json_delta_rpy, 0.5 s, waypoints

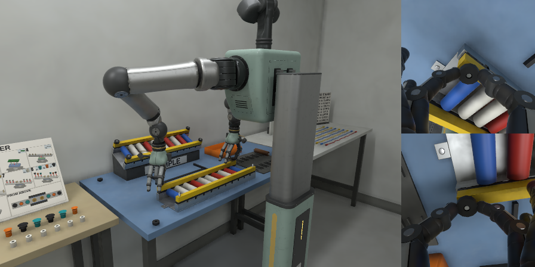R 333 -171 87, 0 0 -100, 10 100 0, 21, tips 0 -21 144, 23 78 145, 0 17 146, -23 77 145. L 332 329 89, 0 0 -100, 58 -82 0, 20, tips 0 21 144, 23 -78 145, 0 -17 146, -23 -77 145. Base. Camera -609 982 579, 70 -67 -23, -69 -72 0

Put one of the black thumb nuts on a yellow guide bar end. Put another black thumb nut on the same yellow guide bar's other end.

{"right": {"position": {"x": -0.1, "y": -2.0, "z": 0.8}, "rotation": {"roll": 0.1, "pitch": 0.1, "yaw": -66.1}, "grip": 0.18, "thumb": {"thumb_x": 0.0, "thumb_y": -1.1, "thumb_z": 0.1}, "index": {"index_x": 0.0, "index_y": -0.3, "index_z": 0.2}, "middle": {"middle_x": 0.0, "middle_y": 1.0, "middle_z": 0.0}, "ring": {"ring_x": 0.0, "ring_y": 0.5, "ring_z": 0.0}}, "left": {"position": {"x": 0.9, "y": -1.8, "z": 0.3}, "rotation": {"roll": 0.0, "pitch": -0.4, "yaw": -65.3}, "grip": 0.17, "thumb": {"thumb_x": 0.0, "thumb_y": 0.9, "thumb_z": 0.0}, "index": {"index_x": 0.0, "index_y": -1.0, "index_z": -0.1}, "middle": {"middle_x": 0.0, "middle_y": -1.2, "middle_z": -0.7}, "ring": {"ring_x": 0.0, "ring_y": -0.1, "ring_z": -0.1}}, "base": {"forward": 0.0, "left": -0.2, "turn_left": 0.0}}
